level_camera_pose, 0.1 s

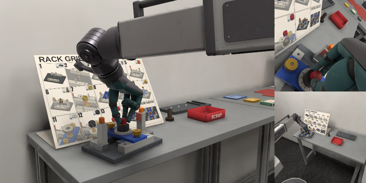R -42 192 706, -3 100 1, 67 1 74, 13, tips 15 32 122, 23 61 122, 6 60 123, -7 29 64, -17 31 57. Camera 280, 0 16 99, 100 1 0
R490548426497600501567501574013t500500500i500500500m500500500r500500500l500500500

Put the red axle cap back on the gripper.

R490548426497600501567501574014t500499500i500501500m500501500r500500501l501500501
